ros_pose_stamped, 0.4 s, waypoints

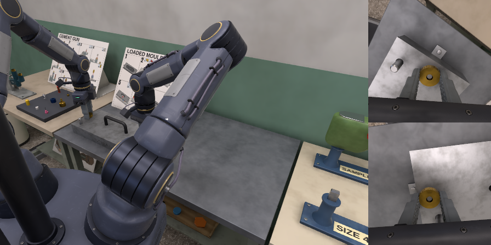R 420 -58 861, 0 0 -100, 31 95 0, 32. L 511 255 860, 0 0 -100, 98 22 0, 32. Base. Camera -252 -375 1391, 82 22 -53, 27 -96 1
right_pose: {position: {x: 0.4197, y: -0.0575, z: 0.8608}, orientation: {x: -0.156, y: -0.988, z: -0.001, w: 0.002}}
right_gripper: {position: 0.0324}
left_pose: {position: {x: 0.5105, y: 0.2547, z: 0.8604}, orientation: {x: -0.624, y: -0.782, z: 0.000, w: 0.002}}
left_gripper: {position: 0.0317}
base: {forward: 0.0000, left: 0.0000, turn_left: 0.000}

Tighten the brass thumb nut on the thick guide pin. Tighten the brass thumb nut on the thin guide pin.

right_pose: {position: {x: 0.4196, y: -0.0569, z: 0.8612}, orientation: {x: -0.582, y: -0.813, z: 0.001, w: 0.000}}
right_gripper: {position: 0.0000}
left_pose: {position: {x: 0.5103, y: 0.2546, z: 0.8596}, orientation: {x: -0.910, y: -0.415, z: 0.001, w: -0.002}}
left_gripper: {position: 0.0002}
base: {forward: -0.0001, left: -0.0001, turn_left: 0.000}
